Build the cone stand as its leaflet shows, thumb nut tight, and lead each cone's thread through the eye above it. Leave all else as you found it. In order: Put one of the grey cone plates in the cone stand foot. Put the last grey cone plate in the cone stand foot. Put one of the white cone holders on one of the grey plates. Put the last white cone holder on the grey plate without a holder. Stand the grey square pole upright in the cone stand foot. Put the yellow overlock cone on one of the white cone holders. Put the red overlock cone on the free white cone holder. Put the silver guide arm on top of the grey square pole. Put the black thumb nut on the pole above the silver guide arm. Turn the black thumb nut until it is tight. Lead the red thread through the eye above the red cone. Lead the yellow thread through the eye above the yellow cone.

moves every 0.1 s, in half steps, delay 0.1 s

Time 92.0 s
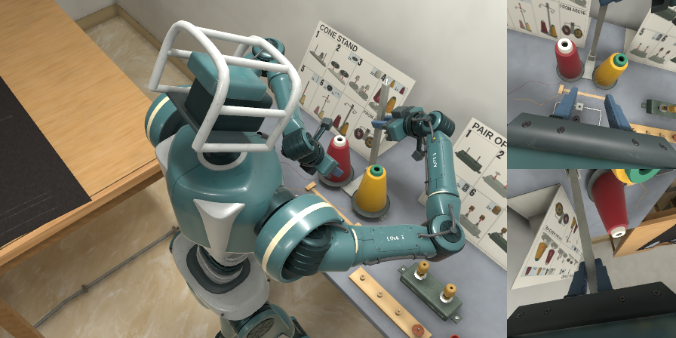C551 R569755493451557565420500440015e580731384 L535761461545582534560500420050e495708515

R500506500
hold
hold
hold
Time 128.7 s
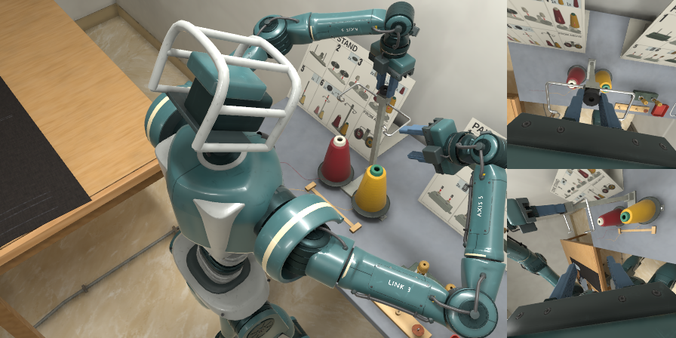C551 R571713436451557565534582454055e577714336 L569722491499600501544501410027e499684505

L502500499498612497500
L502500499496610498500
L501500497496610498500
L499500498496612498500
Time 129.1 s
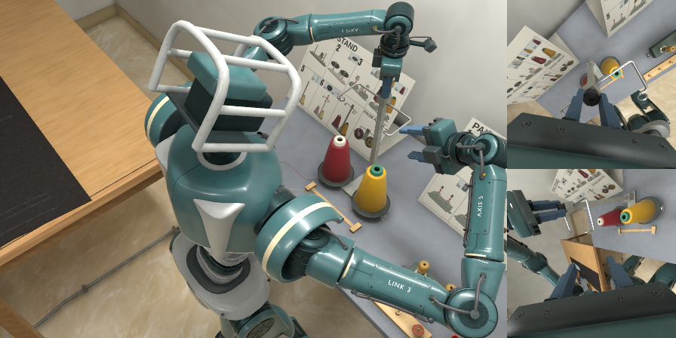C551 R571713436451557565534582454055e577714336 L570722491500600501466501406028e499685505

L499500498497612499500
L499500498497610499500
L499500498497610499500
L500500500499612498500
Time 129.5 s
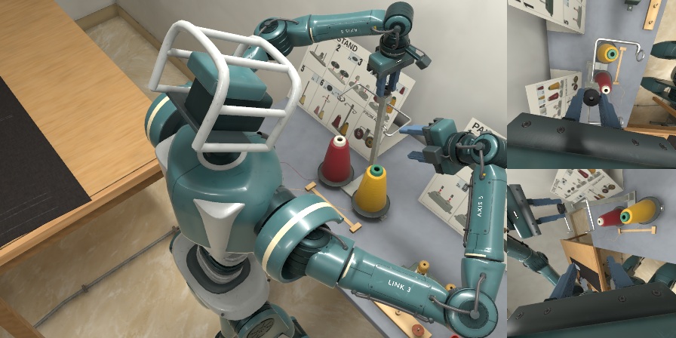C551 R571713436450557565534582454055e577714336 L570722491500600500408500460028e499687505

L500500500500612500500
L500500500499610498500
L502500499499610498500
L502500499499612498500
